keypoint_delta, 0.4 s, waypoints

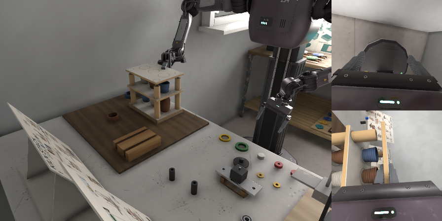R -15 403 1132, -15 0 -99, 0 -100 0, 10. L 504 642 1006, -29 96 0, -68 -20 71, 110. Base. Camera 1322, -1 49 87, 100 1 0

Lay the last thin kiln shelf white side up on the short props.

R501512500499487500500507500 L500500500500500500500500500 B500500500
